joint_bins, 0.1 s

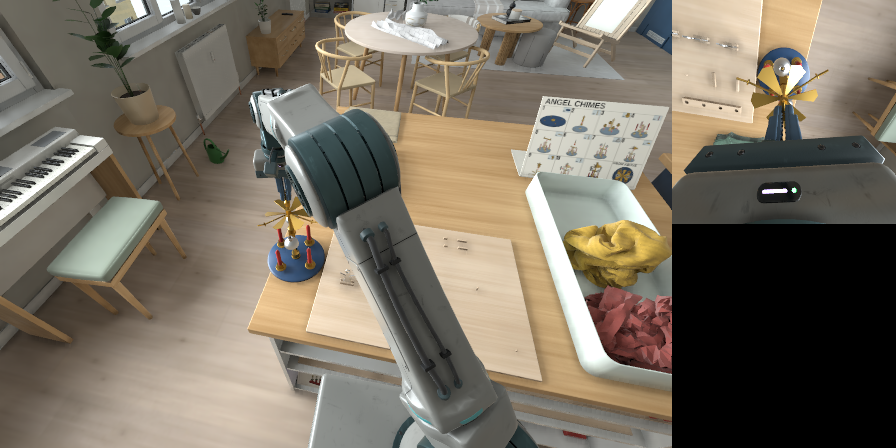R joints -50 40 -18 74 13 69 17, 528 383 274, -1 0 -100, -25 97 0, 4. Torso joints 614. Base. Head 10 48. Camera 1 164 784, 66 12 -74, 17 -99 0

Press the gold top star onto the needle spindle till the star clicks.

128 129 128 128 128 127 128 0 128 128 128 128 128 128
